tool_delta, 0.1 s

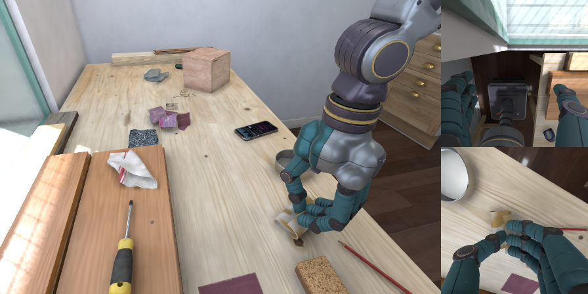R 219 435 366, 0 100 0, 66 0 -75, 0, tips 0 -34 232, 37 -6 220, 0 -9 216, -37 -6 220. L -256 242 -318, 0 100 0, -26 0 97, 202, tips 0 120 232, 37 -117 234, 0 -117 234, -37 -117 234. Camera 480, 1 58 82, 100 -2 0

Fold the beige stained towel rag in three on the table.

R500488501500500500500t500502499i500499500m500495497r500500500 L500500500500500500500
